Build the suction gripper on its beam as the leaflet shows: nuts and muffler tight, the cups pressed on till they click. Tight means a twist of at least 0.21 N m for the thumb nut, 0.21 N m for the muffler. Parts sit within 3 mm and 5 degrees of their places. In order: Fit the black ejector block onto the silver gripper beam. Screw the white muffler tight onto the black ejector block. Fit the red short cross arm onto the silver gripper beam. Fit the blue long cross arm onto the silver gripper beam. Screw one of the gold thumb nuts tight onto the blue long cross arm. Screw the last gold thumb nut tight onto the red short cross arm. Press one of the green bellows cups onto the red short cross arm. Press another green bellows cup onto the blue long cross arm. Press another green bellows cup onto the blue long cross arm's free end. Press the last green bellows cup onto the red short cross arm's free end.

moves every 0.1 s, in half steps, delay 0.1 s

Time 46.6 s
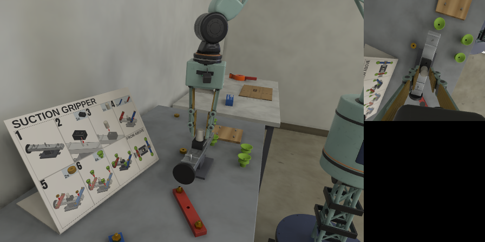C522 R522587444500600500599500489036e593410458

R500500500500418500500
R500500500500416500500
R500500500500416500500
R500500500500418500500
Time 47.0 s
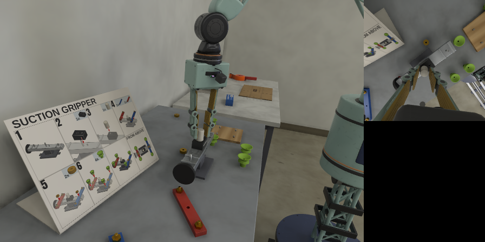C522 R522587443500600500587500549036e593410458

R500500500500418500500
R500500500500418500500
R500500500500418500500
R500500500500418500500
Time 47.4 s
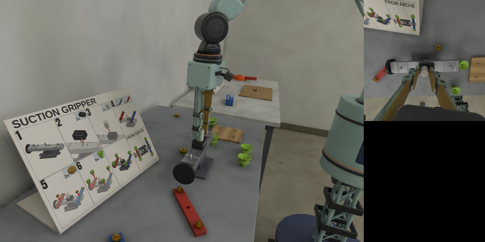C522 R522587444500600500542500591036e593410458

R500500500500416500500
R500500500500416500500
R500500500500418500500
R500500500500418500500
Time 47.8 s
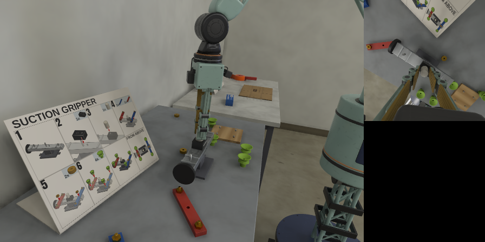C522 R522587443500600500480500598036e593410458

R500500500500416500500
R500500500500416500500
R500500500500418500500
R500500500500418500500
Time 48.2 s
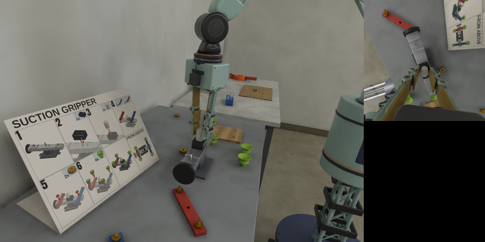C522 R522587443500600500427500568036e593410458

R500500500500416500500
R500500500500416500500
R500500500500418500500
R500500500500418500500
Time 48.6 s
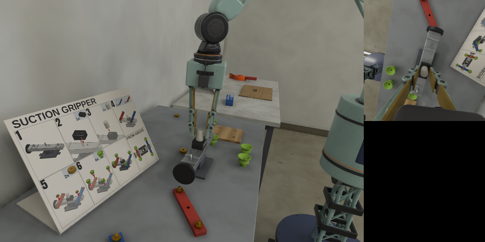C522 R522587443500600500401500512036e593410458

R500500500500418500500
R500500500500416500500
R500500500500416500500
R500500500500418500500
